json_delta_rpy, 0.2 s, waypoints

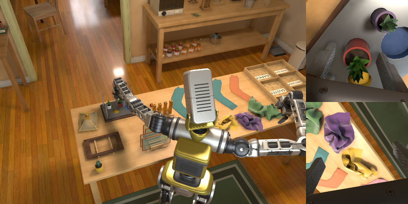R 445 -429 323, 28 8 -96, -92 -24 -29, 110. L 422 645 54, 0 0 -100, -35 -94 0, 66. Base. Camera -851 -37 1449, 68 22 -69, 34 -94 3

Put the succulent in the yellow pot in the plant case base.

{"right": {"position": {"x": 0.0, "y": 0.0, "z": -0.2}}, "left": {"rotation": {"roll": 0.1, "pitch": 0.1, "yaw": 0.0}}}
